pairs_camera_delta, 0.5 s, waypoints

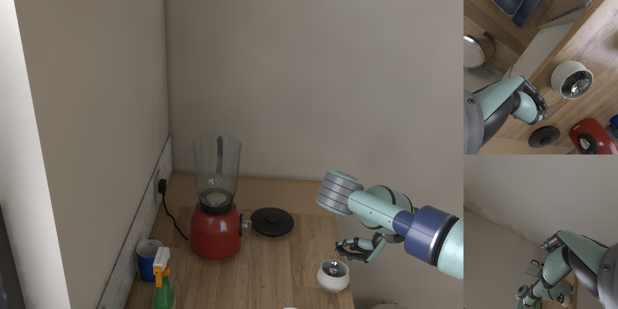R 813 -46 1133, -96 2 -26, -25 -39 89, 96, tips 15 -12 123, 21 106 124, 4 106 125, -13 107 122. L 319 271 1392, -95 -8 31, -7 -90 -44, 0, tips 15 -41 124, 23 -53 125, 6 -53 125, -10 -43 56. Camera 1876, 3 -88 -48

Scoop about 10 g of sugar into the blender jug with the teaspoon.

R: position x=+0 y=+0 z=+0 rotation rx=+0.1 ry=+0.0 rz=+0.0 thumb thumb_x=+0 thumb_y=+0 thumb_z=+0 | L: position x=+5 y=+0 z=+9 rotation rx=-15.8 ry=-3.1 rz=+3.8 thumb thumb_x=+0 thumb_y=-14 thumb_z=-5 index index_x=-2 index_y=+8 index_z=-3 middle middle_x=+0 middle_y=+7 middle_z=-3 ring ring_x=+0 ring_y=+0 ring_z=+0
